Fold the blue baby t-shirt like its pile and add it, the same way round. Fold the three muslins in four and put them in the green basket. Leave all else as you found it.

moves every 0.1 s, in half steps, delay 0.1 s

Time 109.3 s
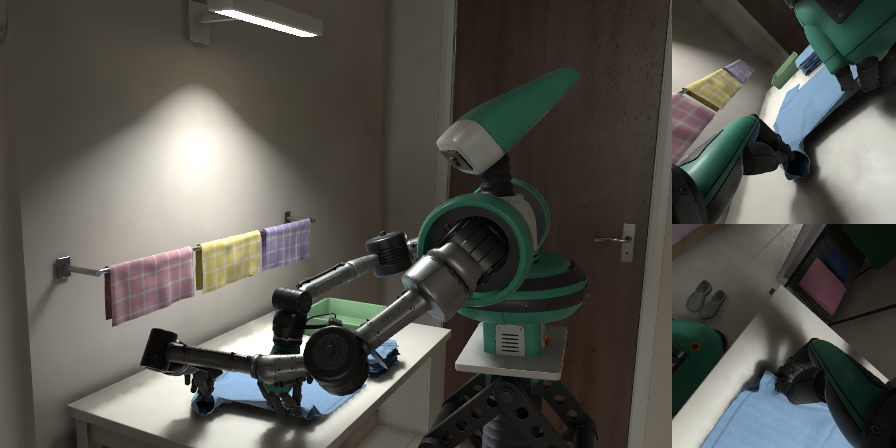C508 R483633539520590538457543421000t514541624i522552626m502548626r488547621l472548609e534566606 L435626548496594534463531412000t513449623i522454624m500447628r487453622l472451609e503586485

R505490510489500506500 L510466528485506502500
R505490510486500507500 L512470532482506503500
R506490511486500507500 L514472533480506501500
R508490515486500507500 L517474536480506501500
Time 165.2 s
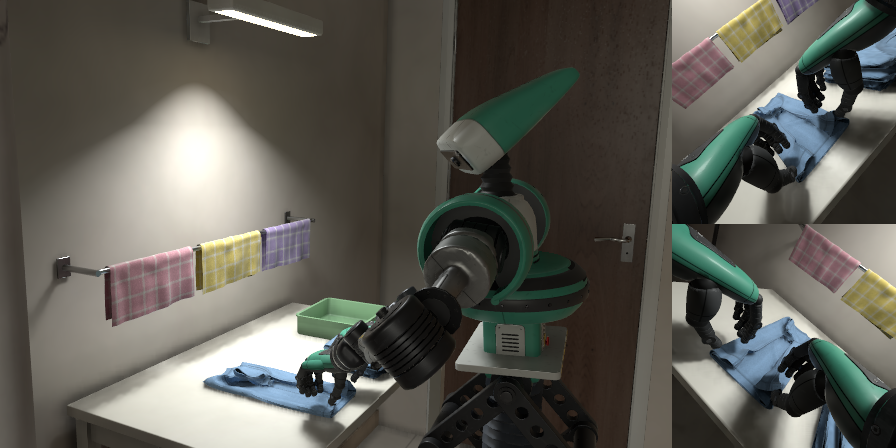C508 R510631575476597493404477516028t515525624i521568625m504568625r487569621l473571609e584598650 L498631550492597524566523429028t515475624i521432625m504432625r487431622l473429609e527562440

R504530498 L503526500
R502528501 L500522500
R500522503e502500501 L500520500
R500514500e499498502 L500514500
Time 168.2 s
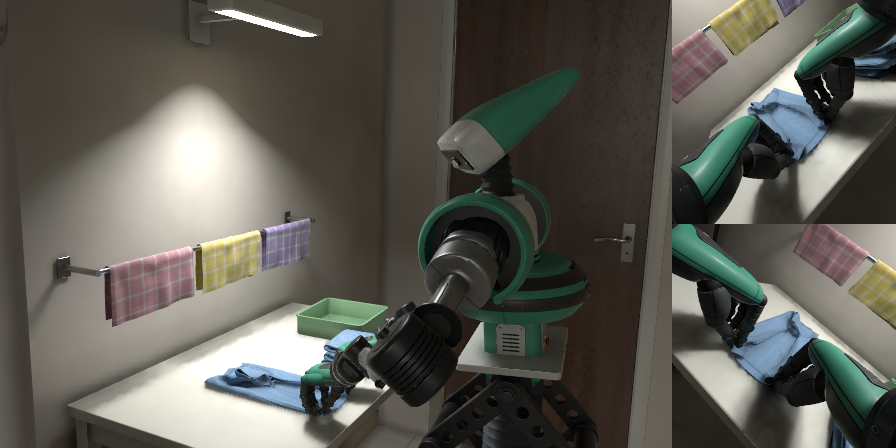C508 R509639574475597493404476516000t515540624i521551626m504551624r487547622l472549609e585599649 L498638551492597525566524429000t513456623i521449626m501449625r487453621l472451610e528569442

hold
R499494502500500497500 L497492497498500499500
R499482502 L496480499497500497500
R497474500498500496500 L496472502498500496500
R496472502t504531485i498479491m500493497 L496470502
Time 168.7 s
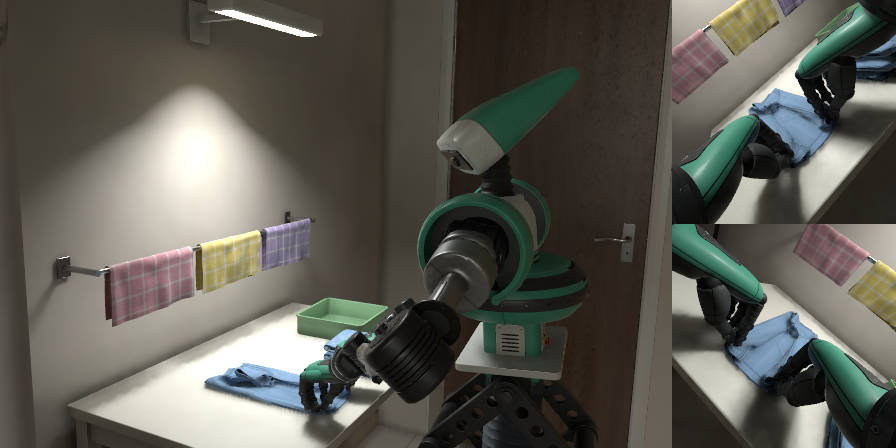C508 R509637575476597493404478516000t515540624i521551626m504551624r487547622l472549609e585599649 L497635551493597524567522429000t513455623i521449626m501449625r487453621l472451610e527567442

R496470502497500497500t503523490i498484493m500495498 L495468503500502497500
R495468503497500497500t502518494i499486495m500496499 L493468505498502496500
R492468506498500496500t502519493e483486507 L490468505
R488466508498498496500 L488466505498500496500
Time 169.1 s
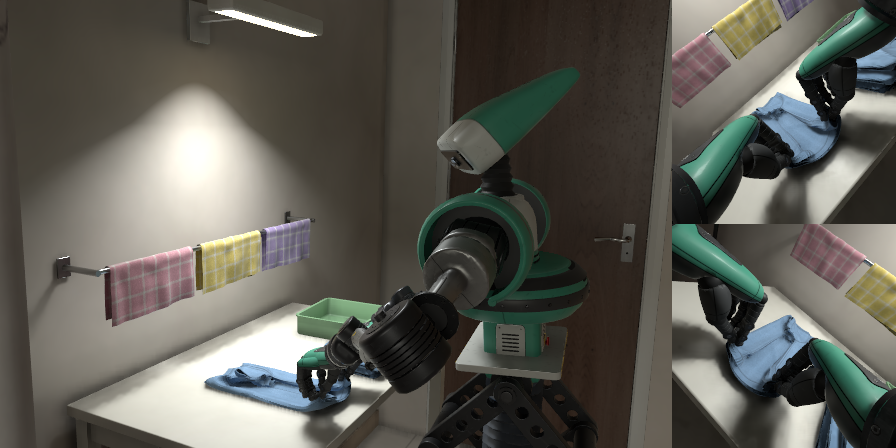C508 R507630575479597491403481517000t515540624i524549625m503552625r487547622l472549609e582597650 L496628552496597523567520428000t513455623i521449626m501449625r487453621l472451610e525563441

R483464507498498496500m501495498 L485464508497500495500
R482464508498498496500 L481462510497502495500
R478462510497500495500 L477462512
R477464512497500495500 L474464512498500496500t507465480
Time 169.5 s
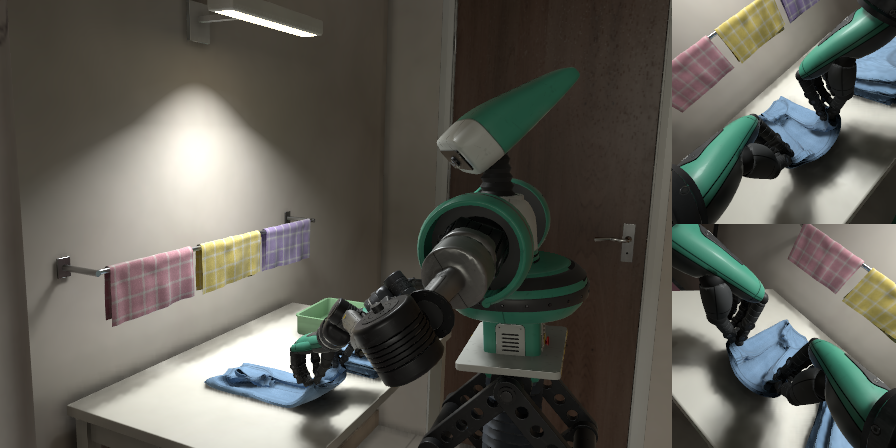C508 R504623577482598490403484516000t514540624i523549625m504552625r487547622l472549609e580594651 L493621553499598521567516427000t513455623i521449626m501449625r487453621l472451610e523562442

R485476508 L484478510
L495492503498500499500
Li497524488
hold
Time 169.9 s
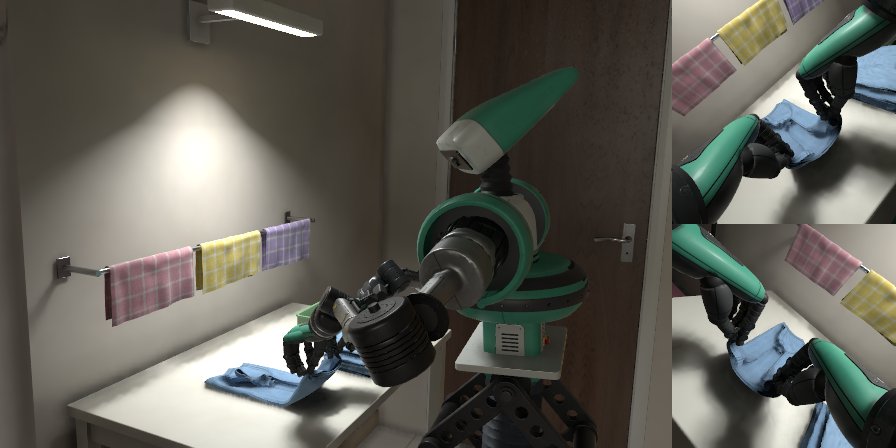C508 R502619578484598489402486516000t514540624i523549625m504552625r487547622l472549609e577593652 L490618555501598520567514427000t513455623i521449626m501449625r487453621l472451610e521563444

Lt507465479
hold
hold
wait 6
R495490503498500499500 L493492502498500499500e492496503
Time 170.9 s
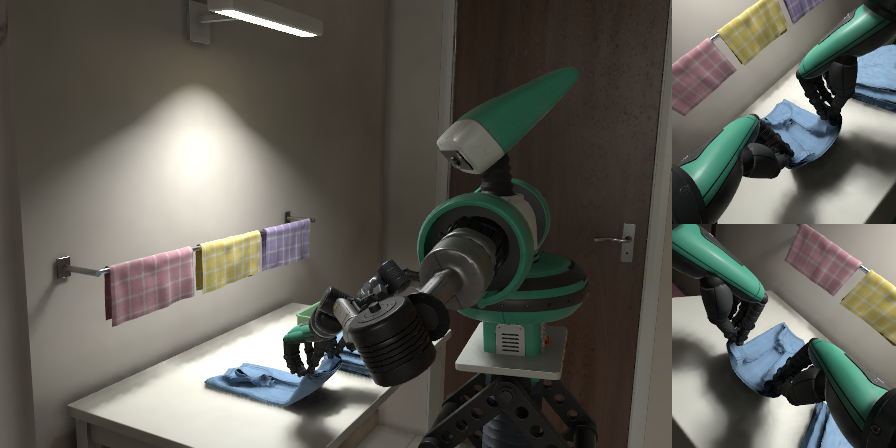C508 R502619578484598489402486516000t514540624i523549625m504552625r487547622l472549609e577593652 L490618555500598520567515427000t513455623i522449626m501449625r487453621l472451610e521563444

R488482508498498496500 L485484505
R481476513498498496500 L478476507498502496500
R478474513498498496500 L476474509497502495500
R477474514497500495500 L474474512497500495500
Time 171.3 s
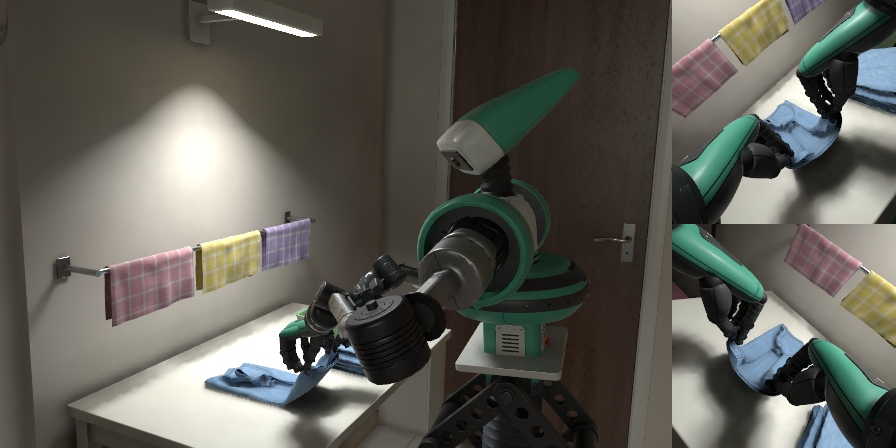C508 R499616580486598488402488516000t514540624i523549625m504552625r487547622l472549609e575591653 L487614556503598519567512427000t513455623i522449626m501449625r487453621l472451610e519563445

R473472516497500495500e482478505 L468474512497500495500
R469474518497498495500 L464474514497502495500
R464476519497498495500 L460476515497502495500
R461482524497498492500 L457482518498500493500
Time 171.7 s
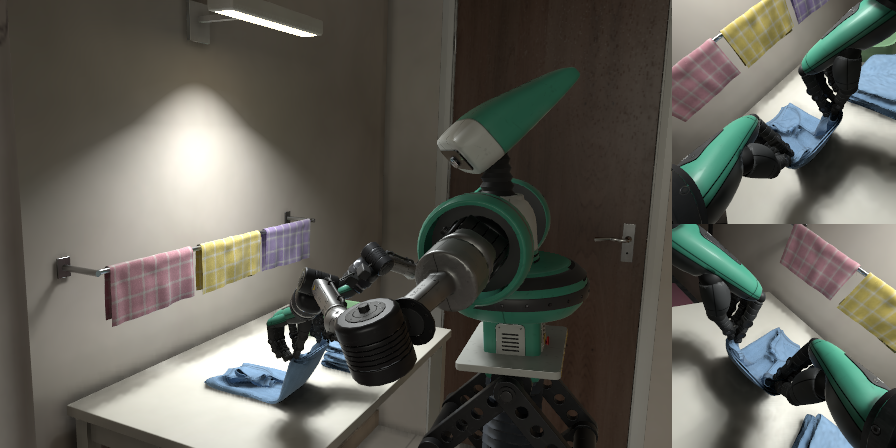C508 R494611583489598485401492515000t514540624i523549625m504552625r487547622l472549609e572588653 L482610558506598517567508426000t513455623i522449626m501449625r487453621l472451610e516565449

R456484526497498492500 L453484520497500492500
R452484527495498493500 L451486523497502492500
R449486528495500493500 L448488523495502493500
R448490529495500493500 L446492525495502493500
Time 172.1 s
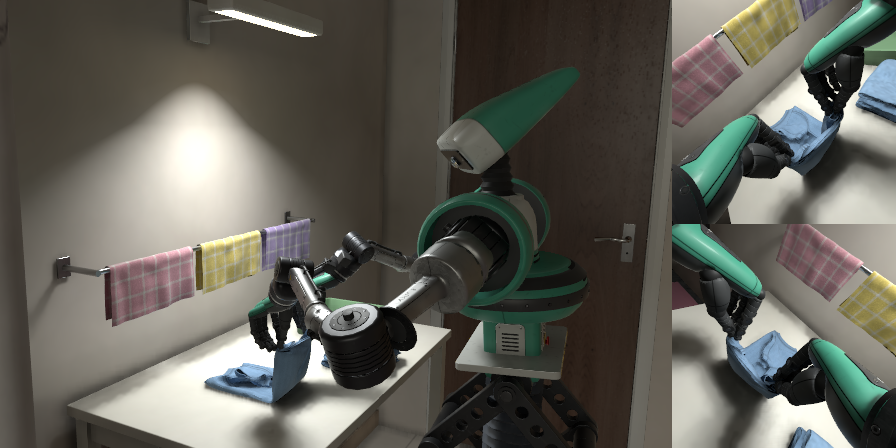C508 R485608588495598483401498514000t514540624i523549625m504552625r487547622l472549609e568585653 L472606562512598514566503425000t513455623i522449626m501449625r487453621l472451610e510570457

R448496529497498492500 L444496525495502493500
R448502529497498492500 L444502525497502492500
R448508529495498493500t503520492i496488495 L446508525497500492500
R448516526495498493500t503524490i496486494m501493497 L448516523495500493500
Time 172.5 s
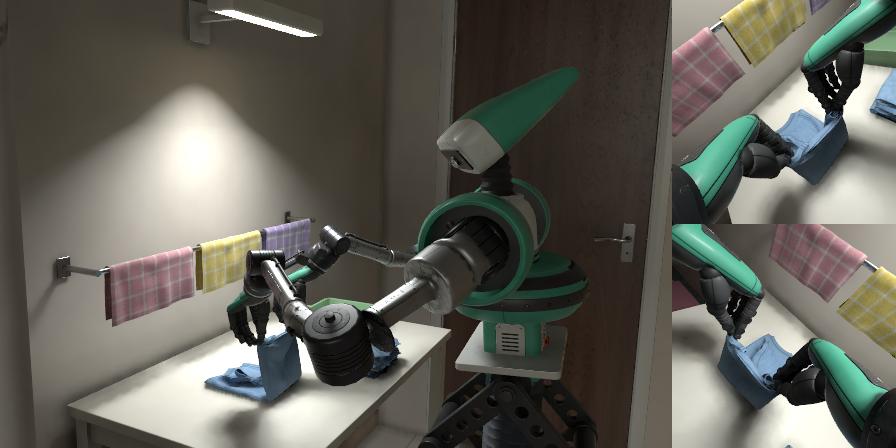C508 R475607594502598480401504513000t514540624i523549625m504552625r487547622l472549609e563582651 L461605567518598511565496424000t513455623i522449626m501449625r487453621l472451610e503573468

R451522526495500493500t504528487i497483492m501492496 L449522525495500493500
R456526523497500495500t505531484i498481491m501491495 L453526523495502493500
R459526523497498495500t505534482i496480490m500490495 L458528521497502495500
R464528519497498495500t506537479i496479489m500489494e479490487 L463530518497502495500
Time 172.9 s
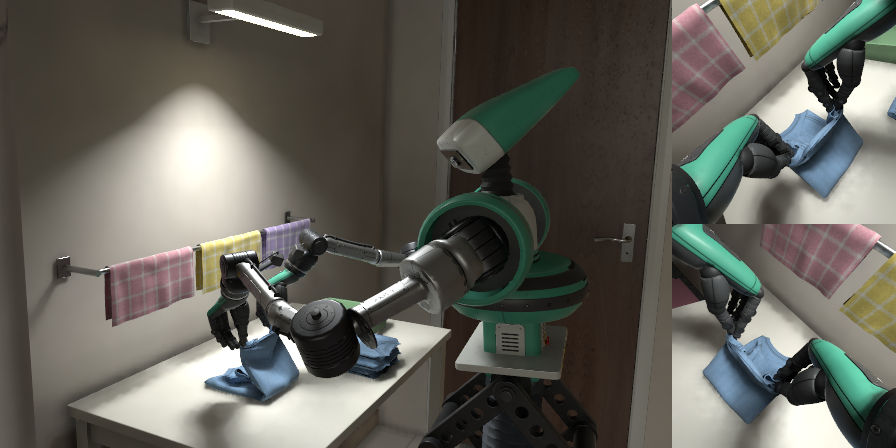C508 R464612600508597476401511511000t515541624i522548625m505552625r487547622l472549609e557580647 L449610573525597507563489423000t513455623i522449626m501449625r487453621l472451610e497575482

R467528516495500493500 L467530516497500495500
R471530515497500495500 L471530515495500493500
R475530513497498495500 L474530512497500495500
R480530511497498495500 L478530510497502495500
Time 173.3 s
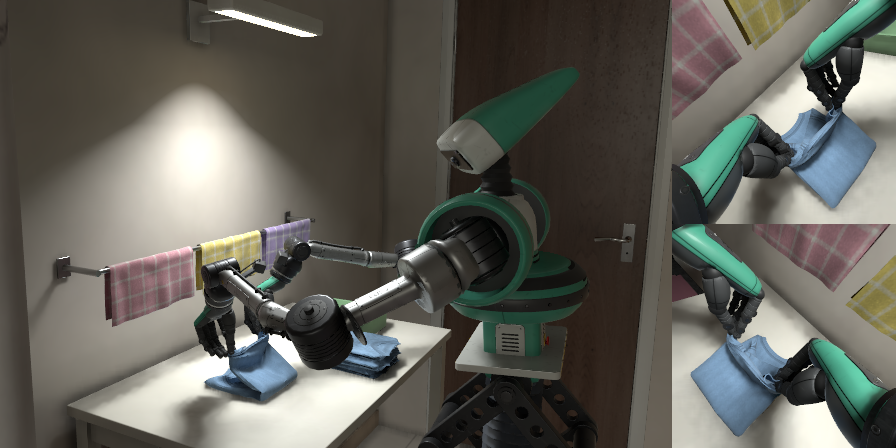C508 R458617603512596473402516510000t514541624i521548625m504552625r487547622l472549609e554579645 L443616576529596504562484423000t513455623i522449626m501449625r487453621l472451610e496576489

R484528510497500495500 L482530508
R485526508498500496500 L485526508497500497500
R489522506498500496500t505534482i497480490m501490495 L488524505497500497500
R495514503t505530485i497482491m501491496 L493512505
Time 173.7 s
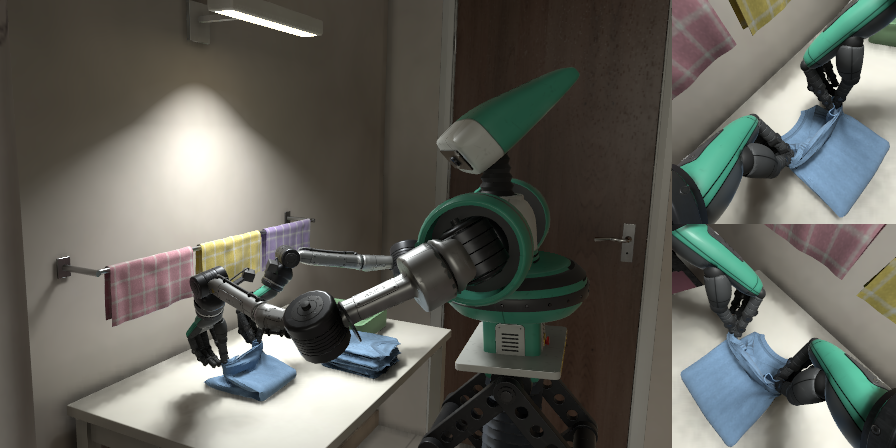C508 R454624605517594471402520509000t514541624i521548625m504552625r487547622l472549609e551579641 L439622578532595502561481423000t513455623i522449626m501449625r487453621l472451610e495576496

R499504502t505529486i497483492 L499504502498500499500
Rt503522491i498487494m500493497
Rt502518493i498489495m500494497
hold
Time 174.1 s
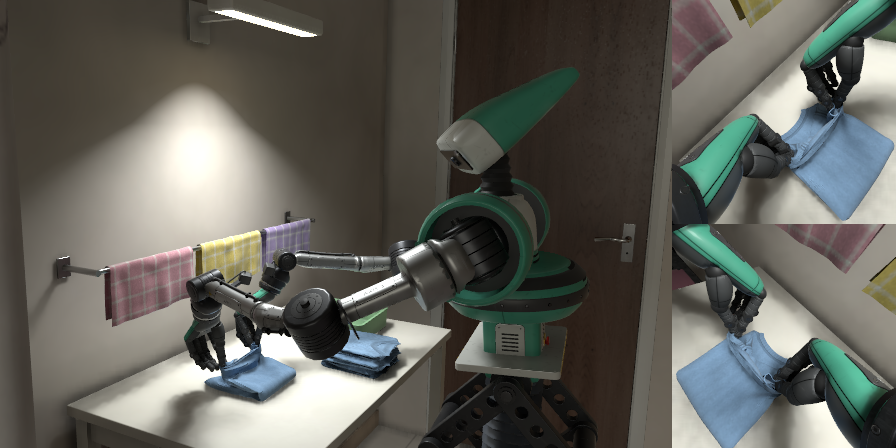C508 R453625605518594471403521509000t514541624i521549625m504552625r487547622l472549609e550579640 L438624579534594501561479423000t513455623i522449626m501449625r487453621l472451610e495576499

R500500500t503518493
hold
hold
R497502500 L497502500
R495504503 L495506503
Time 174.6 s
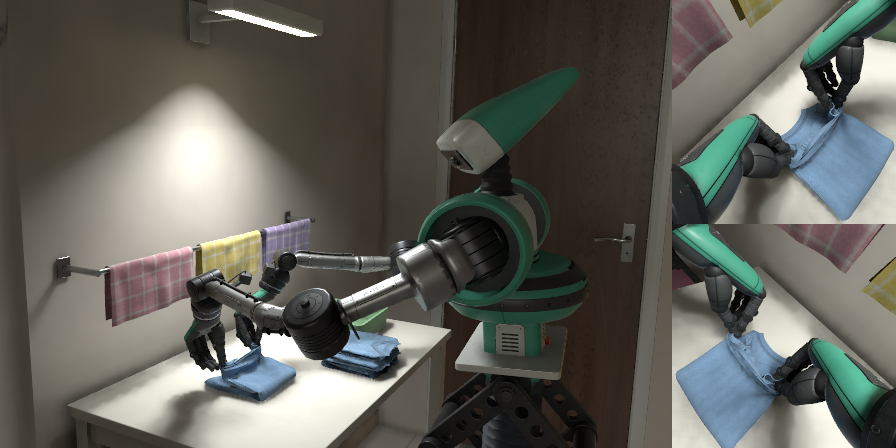C508 R453625606518594471403521509000t515541624i524549625m504552625r487547622l472549609e550579640 L438624579534594501561479423000t513455623i522449626m501449625r487453621l472451610e495576499

R490506505 L490508505
R489508506500500497500 L490510505500500497500
R488512505 L489510506
R488512505 L489510506498500499500m504512494
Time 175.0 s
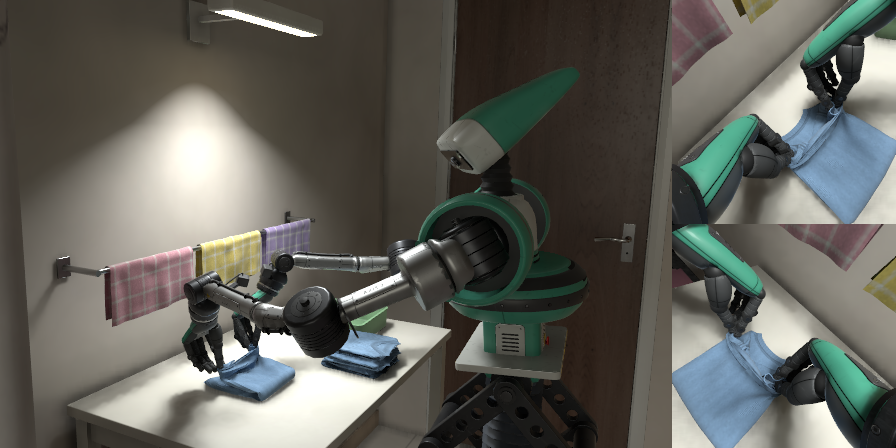C508 R451627607519594471403522508000t515541624i524549625m504552625r487547622l472549609e548578637 L436626580535594501560478423000t513455623i522449626m501449626r487453621l472451610e494575503

R489512506498500499500 L489510506
R490510505 L489510506498502499500
R492508506 L490508505m498514493
R493506505500500500500 L493506505
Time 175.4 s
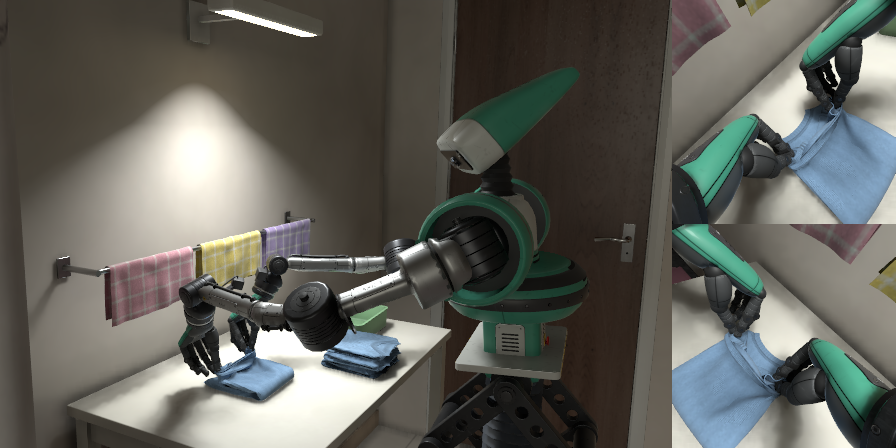C508 R449630608520593470403523508000t515541624i524549625m504552625r487547622l472549609e546577635 L434628581536593500560477423000t514455623i522449626m508448627r487453621l472451610e494574507

R496502502 L496504502
hold
hold
hold
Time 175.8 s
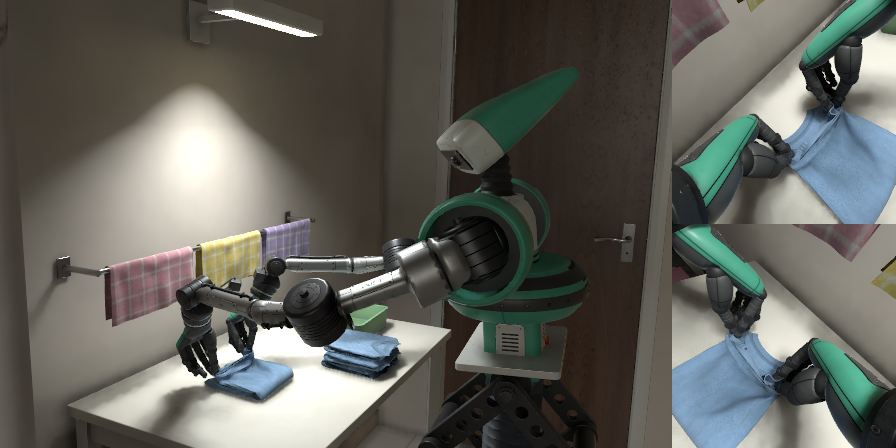C508 R448630608520593470403523508000t515541624i524549625m504552625r487547622l472549609e546576634 L433629581536593500560477423000t514455623i522450626m508447627r487453621l472451610e494574509

hold
hold
hold
R500500500
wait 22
Rt502516494i496490496m500496498r500501500l500501500 L500500500t506468482i497521490m496513493r500499500
R500500500t501507497i497498499m500501499r500506500l499505500 L500502500t504484492i498507497m496505497r500494501l499495500
Rt501495499i498508500m500508500r500514501l499514501 Lt503505499i500494499m498495497r500489500l499488501
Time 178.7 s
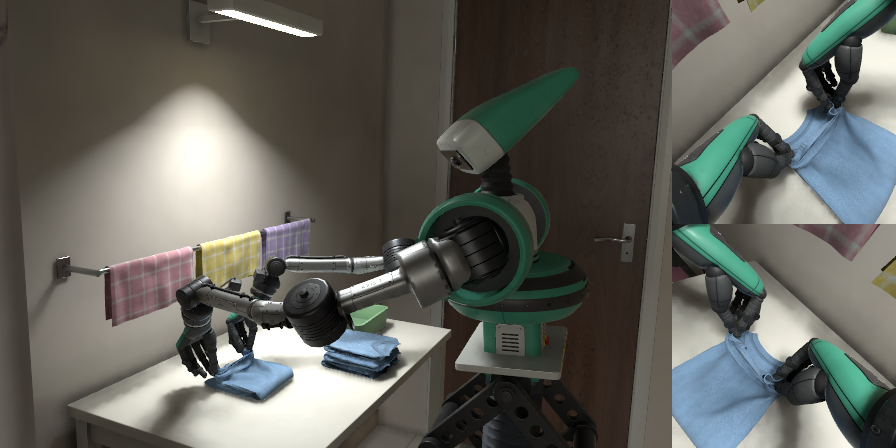C508 R448630608520593470403523508000t514540624i523549625m504552625r487548622l472549609e546576634 L433629581536593500560477423000t512455623i521451625m505446627r487452621l472450610e494574509

R500500500t501491500i500513500m500510500r500511500l500515500 Lt504514501i500488501m500490499r500485501l500487500
R499500502502500501500t502491500i499511499m500509500r500508499l501509500 L499500502502498501500t504515502i500483501m500491498r500490500
R496500502503500505500i499509500m500504500r500505499l501504499 L496500502503498505500t503512502i500490500m499495500l501495499
R493502505505502510500t500498500i499504500 L492500503505498510500t500504500i500497499
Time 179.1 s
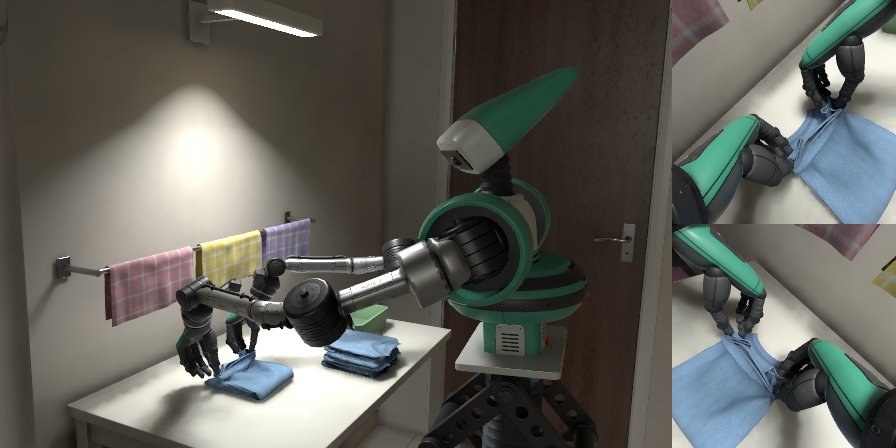C508 R448631608520593470403523508013t515533624i522559625m504562625r487560621l472564609e545576634 L433629581535593500560478423013t515466624i521439626m504438626r487438622l472438610e494574509

R489502506505502512500i500501500 L490500505505498512500t499500500i500502499m500501500
R485500508508502515500 L486500509508498515500t499499500i500502500
R482500508508504518500i500501500r500499500l500499500 L484502510508496518500t500498500i500499500r500501500l500501500
R482500508510504519500t500505499i500499500m500499500r500495500l500496500 L482502508510496519500t500499500i500501500r500499500l500499500
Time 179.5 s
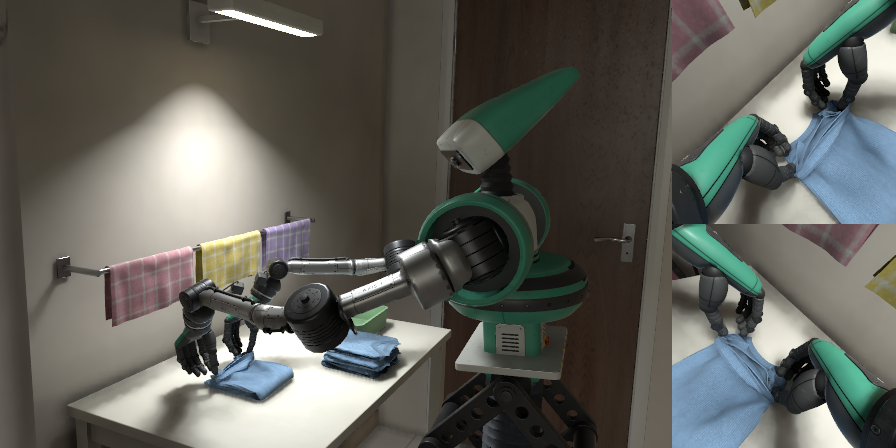C508 R445631610512596474402515510017t515531624i521563625m504563625r487563621l472565609e547578635 L430629583528596505563486423018t515470624i521437625m504437625r487437622l472435609e495576506

R484500510511504520500t501509498i500496499m500498499 L481498510511496520500r500499500l500499500
R484494510511504520500t500499500i500499500m501500500r500501500l501502500 L484496510511496520500i500501500e504508477
R486490507510504519500t500496501 L486492507511496520500
R490482505508504518500i500502501m500501501l500503500 L490482505510496516500
